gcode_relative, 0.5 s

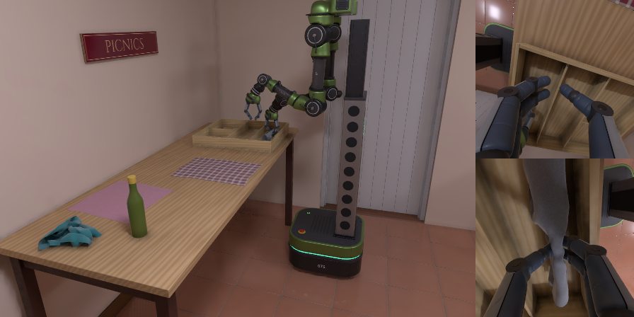R 400 -16 70, 0 0 -100, -100 10 0, 0, tips 0 -3 144, 12 9 146, -12 10 147. L 464 173 212, 0 0 -100, 98 21 0, 13, tips 0 16 145, 12 -15 146, -12 -14 146. Base. Camera -200 2220 726, 33 -88 -34, -94 -34 -3

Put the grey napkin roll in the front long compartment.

T1 G91 G1 X8.8 Y-0.2 Z-8.4
T2 G91 G1 X0.0 Y0.0 Z0.0 A0.0 B0.0 C0.0 S13.6
